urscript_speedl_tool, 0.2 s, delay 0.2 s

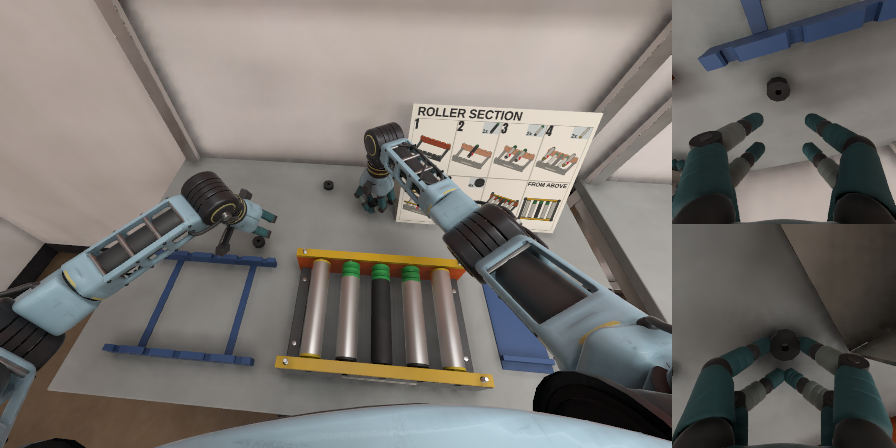R 105 594 490, 0 100 0, 77 0 -63, 24, tips 19 -19 131, 19 21 131, -19 7 127, -19 -6 127. L -196 536 387, 4 90 43, -94 -11 31, 42, tips 18 29 131, 19 -29 131, -19 -30 131, -19 29 131. Base. Camera 613, 0 81 58, 100 0 0

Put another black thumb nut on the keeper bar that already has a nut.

speedl(in_tool([0.000, 0.000, 0.000, 0.00, 0.00, 0.00]), a=5) # right
rq_move(233) # right
set_thumb([0.000, 0.000, 0.000]) # right
set_index([0.000, 0.000, 0.000]) # right
set_middle([0.000, 0.000, 0.000]) # right
set_ring([0.000, 0.000, 0.000]) # right
speedl(in_tool([0.015, -0.009, 0.083, 0.24, 0.78, 0.15]), a=5) # left
rq_move(158) # left
set_thumb([0.000, 0.000, 0.000]) # left
set_index([0.000, 0.000, 0.000]) # left
set_middle([0.000, 0.000, 0.000]) # left
set_ring([0.000, 0.000, 0.000]) # left
set_base([0.000, 0.000, 0.00])
